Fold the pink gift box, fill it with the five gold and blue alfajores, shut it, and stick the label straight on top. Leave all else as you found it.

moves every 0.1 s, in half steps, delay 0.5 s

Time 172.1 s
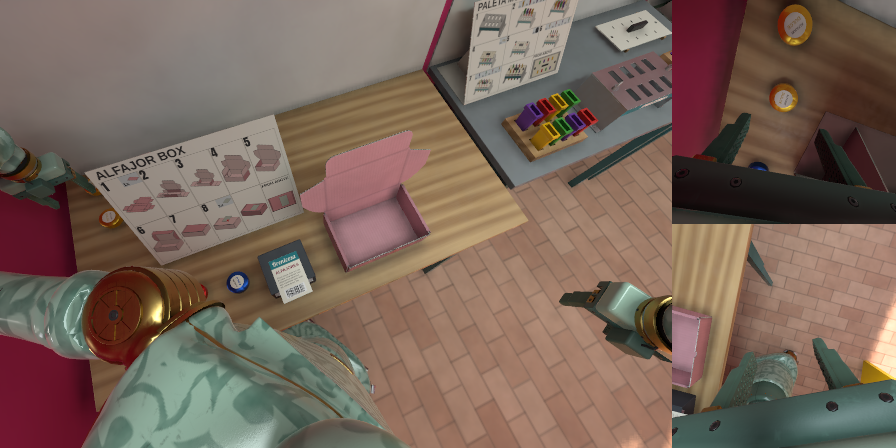C569 R613624257513598516578500438066e623601185 L349673330501600501586499551076e374606263

hold
hold
L499498499
hold
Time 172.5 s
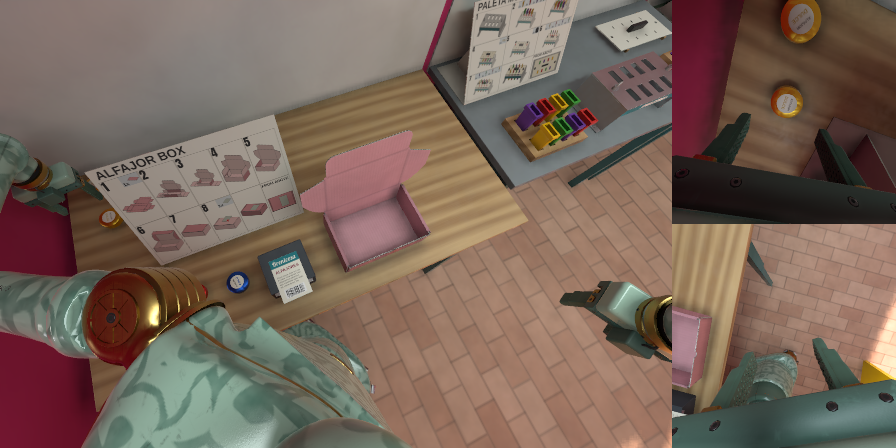C569 R613624257513598516578500438066e623600185 L348678329500600500586500551076e375609263

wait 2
L501532501
L504566502
L504582502
L503580503e515544516
L503566503e515542516
L504550502
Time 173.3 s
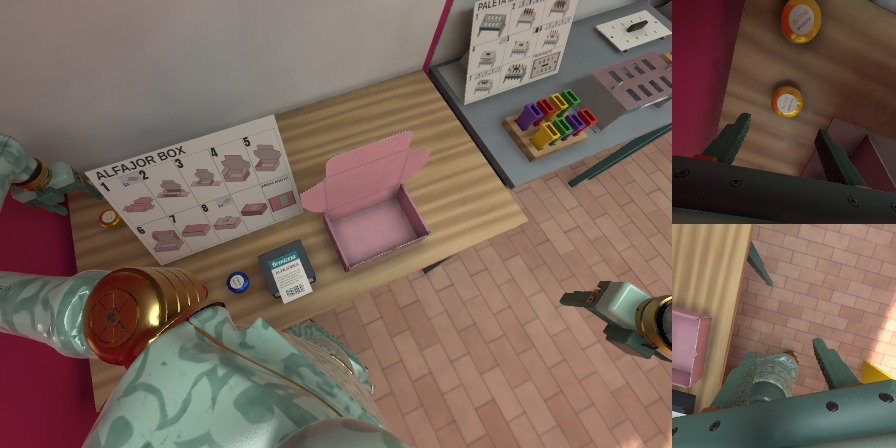C569 R613624257513598516578500438066e623600185 L348679329500600500586500551076e375609263

L503540500
L499532499
L499518499
hold
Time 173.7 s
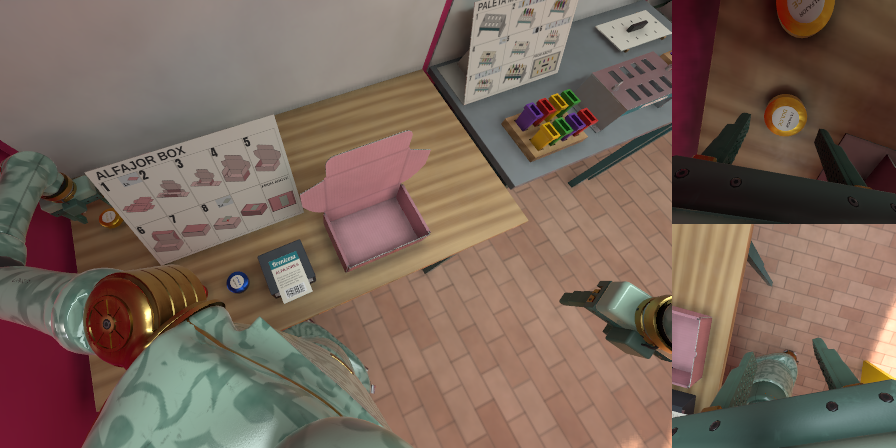C569 R613624257513598516578500438066e623600185 L349696330500600500586500551076e377616267

hold
L500498500500500500496
hold
hold
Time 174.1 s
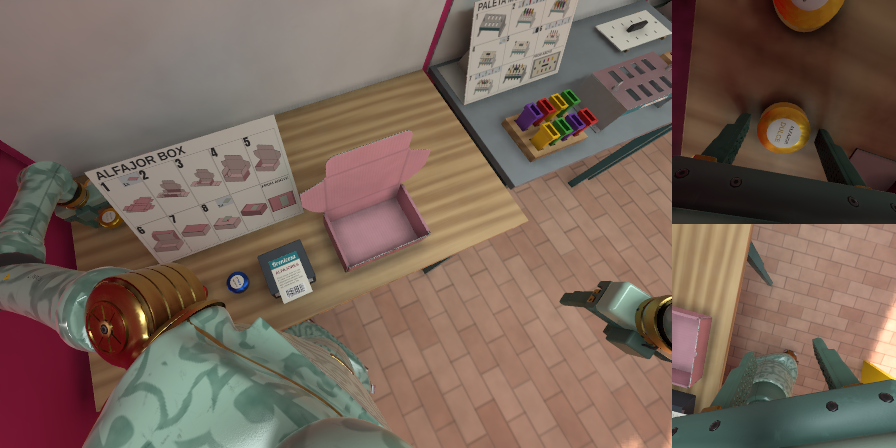C569 R613624257513598516578500438066e623600185 L349704330500600500586500551076e379622270

L500500500500500500496
hold
L500498500500500500496
hold
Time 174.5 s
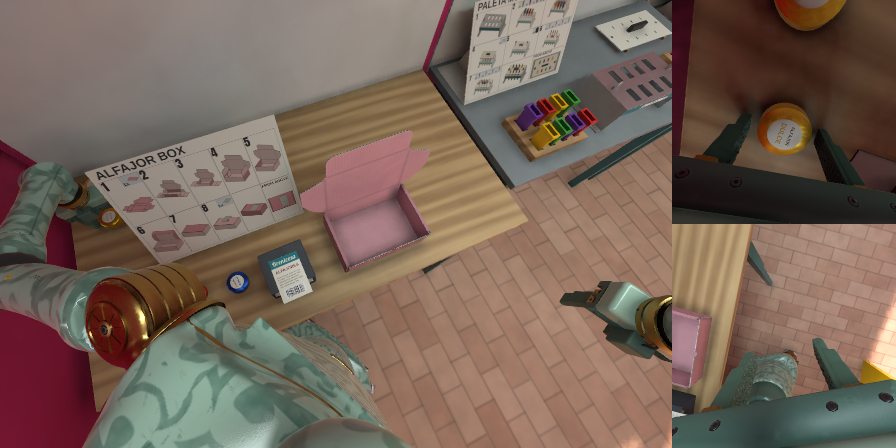C569 R613624257513598516578500438066e623600185 L349704330500600500586500551072e380622270

L500500500500500500496
L500500500
L500500500500500500496
hold
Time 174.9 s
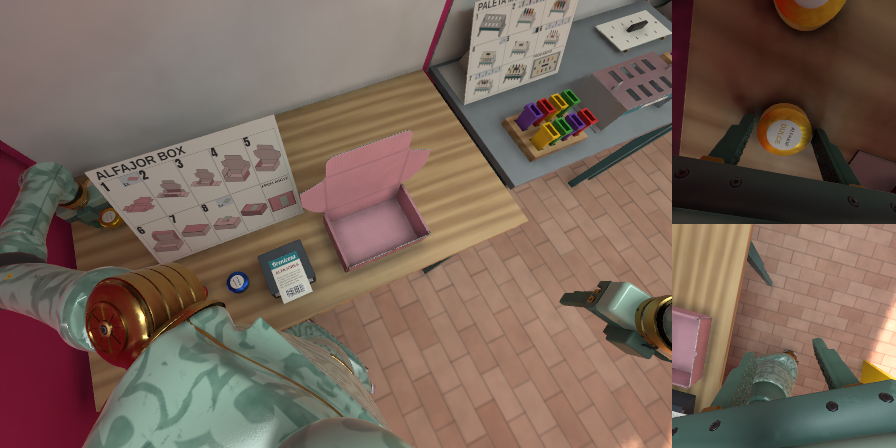C569 R613624257513598516578500438066e623600185 L349704330500600500586500551064e380622270

L500498500500500500496
hold
L499500499500500500496
hold
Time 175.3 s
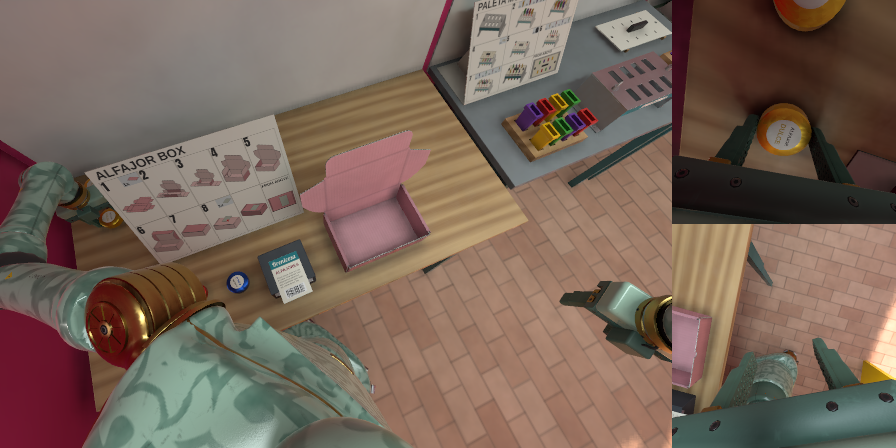C569 R613624257513598516578500438066e623600185 L349704330500600500586500551057e380622270

hold
hold
L500498500500500500506
L500484500
L500460500
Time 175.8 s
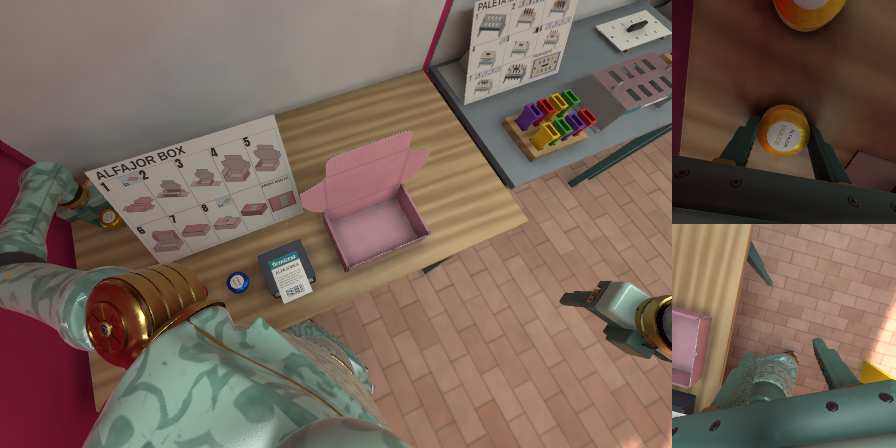C569 R613624257513598516578500438066e623600185 L349704330500600500586500551055e380622270

L501434501
L503416506500502500500
L505406517500508500500e487460495
L506404533499516499500
L509406551499524499500
L514416569499532499500
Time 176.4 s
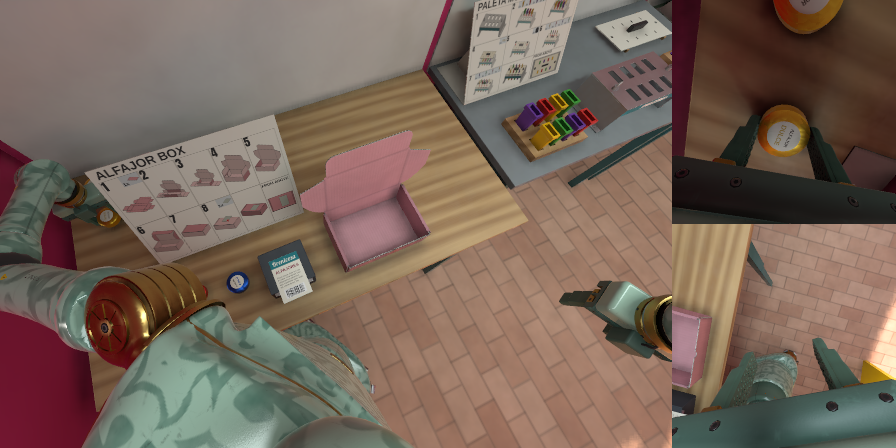C569 R613624257513598516578500438066e623600185 L349700330500600500586500551055e378620269

L525426577500534500500
L537436578500534500500e517482566
L551442573500532500500
L561448566501528501500
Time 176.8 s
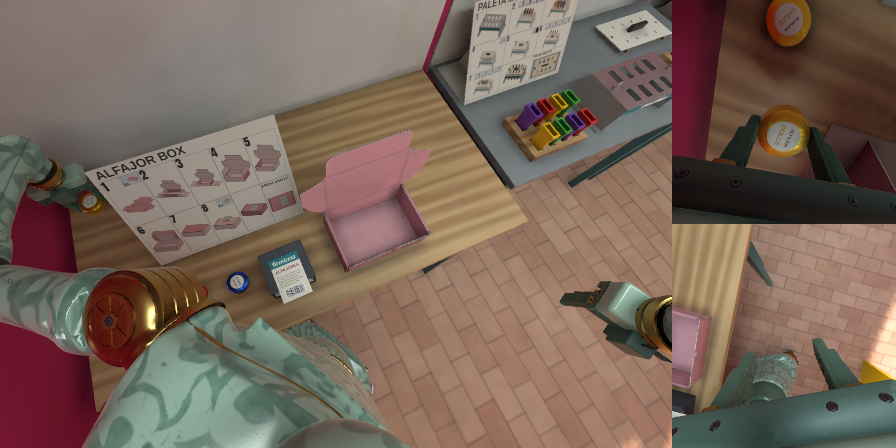C569 R613624257513598516578500438066e623600185 L350681334500600501589500545055e376611268

L574452560501524501500
L583454551500518500500
L590456542501514499500
L593458536501512499500
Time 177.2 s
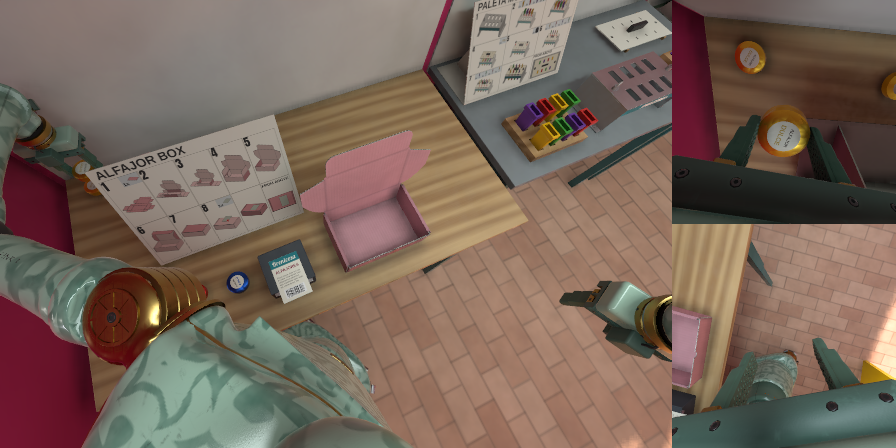C569 R613624257513598516578500438066e623600185 L355665350501600500597499522055e378604281

L596460531501508499500e520494531
L602462528501506499500
L601464524503506500500
L601464518
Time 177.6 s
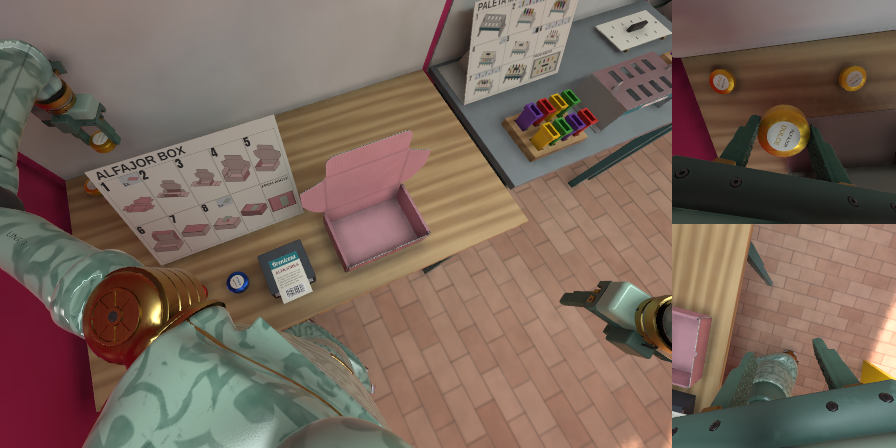C569 R613624257513598516578500438066e623600185 L371654363500600500600500505055e382599291

L601464513501504499500
L603464511
L603466508501502499500
L603466506
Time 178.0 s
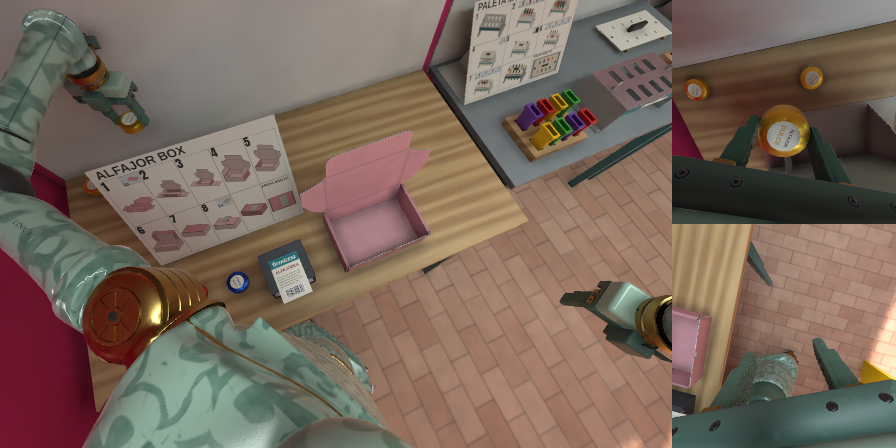C569 R613624257513598516578500438066e623600185 L392646370500600502600500498055e385597297

L603466500501502499500
L604468494
L602468490
L604466486501500499500
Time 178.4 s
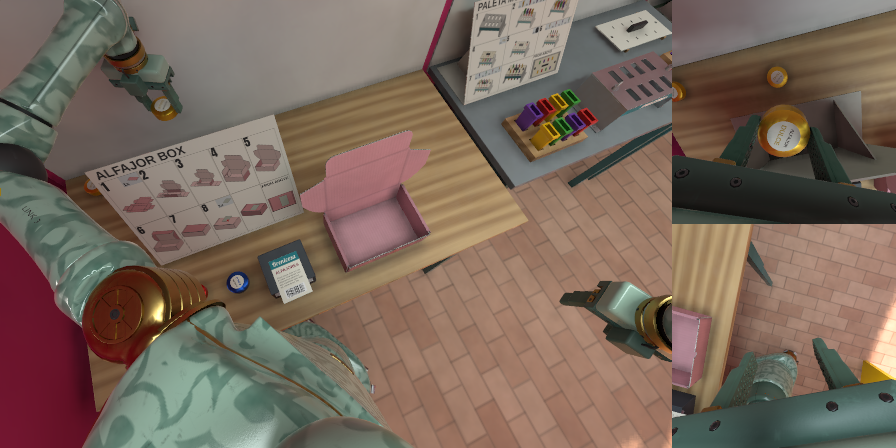C569 R613624257513598516578500438066e623600185 L414638373500600503600500495055e390594304

Re500498500 L604468483e544478533
L601470477
L599470471503498500500
L599474463
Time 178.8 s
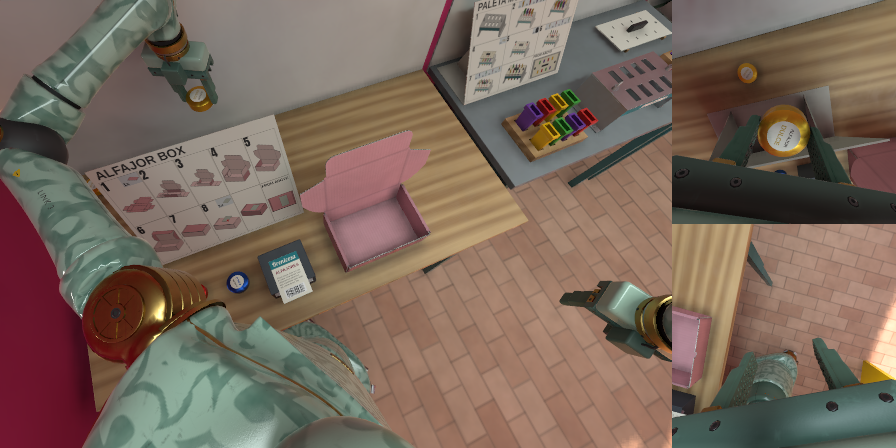C569 R613624257513598516578500438066e623600185 L436631374500600504600500494055e397592312

L598474459
L598478456
L597482454501498499500
L597484454501496499500
